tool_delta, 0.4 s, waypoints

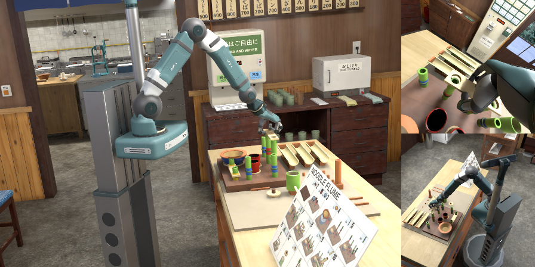R 264 548 1846, -9 97 22, 99 7 7, 18, tips 17 24 107, 17 69 107, 7 45 63. Base. Camera 736, -2 27 96, 100 8 0

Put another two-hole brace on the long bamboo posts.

R497501510500500500485t501515494i502487495m500500500
